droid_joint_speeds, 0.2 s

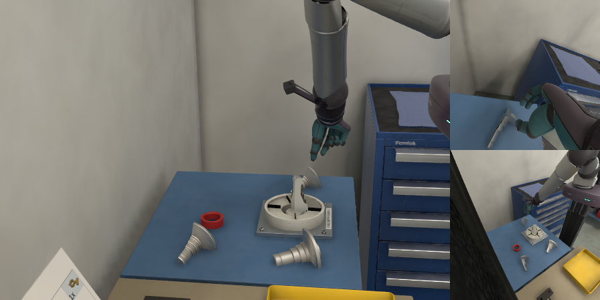R joints -10 69 -41 121 35 -2 82, 335 -287 96, 23 -13 -97, -50 -87 0, 29, tips 15 25 125, 24 69 126, 6 69 125, -10 40 66, -21 39 60. Torso joints 887. Base. Camera 576 1156 690, -1 -93 -37, -100 2 -3

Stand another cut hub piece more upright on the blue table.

[0.02, 0.16, 0.04, -0.11, 0.05, 0.01, 0.03, 0.80, 0.002, 0.023, -0.005, 0.000, -0.010, -0.002, 0.000, -0.010, -0.005, 0.000, 0.000, 0.000, 0.000, 0.000, 0.000, 0.000, 0.000, 0.000, 0.00]
